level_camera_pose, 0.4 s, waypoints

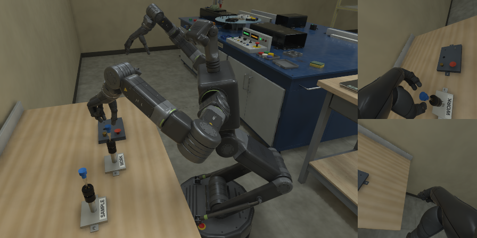R -227 371 1321, 0 100 0, -100 0 6, 96, tips 15 -12 123, 21 106 124, 4 106 125, -13 107 122, -28 104 102. L -263 454 749, -1 100 0, 87 1 -49, 36, tips 16 -21 125, 24 -73 126, 7 -73 125, -10 -42 60, -22 -40 54. Camera 1525, -1 52 86, 100 1 0
R443593580500600500400500506096t500500500i500500500m500500500r500500500l500500500 L434614437499600500587501451036t500500500i500500500m500500500r500500500l500500500

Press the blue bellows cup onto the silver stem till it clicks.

L451604442499600500587501450063t500514500i499487500m500487500r500502505l501502503
